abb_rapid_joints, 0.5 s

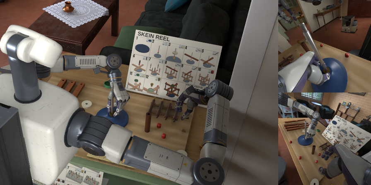R joints 22 76 -8 101 111 -79 -17, 456 -379 931, -21 27 -94, 79 62 0, 30, tips 14 24 125, 24 69 126, 7 69 125, -10 40 66, -22 39 59. L joints 73 4 -85 54 117 -84 -60, 494 -65 774, -34 14 -93, 39 92 0, 9, tips 16 -30 124, 15 -63 125, 7 -45 63, -10 -43 56, -22 -42 51. Torso joints 591. Base. Camera -631 -614 1928, 72 28 -64, 40 -92 6
T_ROB_R: MoveAbsJ [21.7,76.5,-7.6,100.6,110.9,-78.7,-17.4], vmax, fine, tool0;
T_ROB_R: g_MoveTo 29.8;
T_ROB_R: Set_thumb [14.5,24.5,124.7];
T_ROB_R: Set_index [23.7,69.1,125.5];
T_ROB_R: Set_middle [6.7,69.5,125.3];
T_ROB_R: Set_ring [-10.1,40.2,66.0];
T_ROB_R: Set_little [-21.5,38.8,59.5];
T_ROB_L: MoveAbsJ [73.2,4.2,-85.3,54.3,116.8,-83.9,-60.5], vmax, fine, tool0;
T_ROB_L: g_MoveTo 9.0;
T_ROB_L: Set_thumb [16.5,-30.1,124.1];
T_ROB_L: Set_index [15.2,-63.0,125.3];
T_ROB_L: Set_middle [7.0,-45.2,62.5];
T_ROB_L: Set_ring [-9.8,-42.6,56.1];
T_ROB_L: Set_little [-22.0,-41.6,51.0];
Set_torso [591.0];
Set_base [0.0,0.0,0.0];

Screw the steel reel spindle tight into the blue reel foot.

T_ROB_R: MoveAbsJ [21.9,76.4,-7.7,100.7,110.9,-78.7,-17.3], vmax, fine, tool0;
T_ROB_R: g_MoveTo 30.2;
T_ROB_R: Set_thumb [14.6,24.5,124.7];
T_ROB_R: Set_index [23.7,69.8,125.4];
T_ROB_R: Set_ring [-10.2,40.3,66.4];
T_ROB_R: Set_little [-20.7,38.6,59.7];
T_ROB_L: MoveAbsJ [75.8,-12.1,-90.0,30.9,114.7,-104.1,-89.8], vmax, fine, tool0;
T_ROB_L: g_MoveTo 7.0;
T_ROB_L: Set_thumb [16.1,-29.9,124.2];
T_ROB_L: Set_index [15.2,-63.5,125.4];
T_ROB_L: Set_middle [6.9,-45.2,62.4];
T_ROB_L: Set_ring [-9.9,-42.7,55.8];
T_ROB_L: Set_little [-21.5,-41.2,51.3];
Set_base [0.0,0.1,0.0];
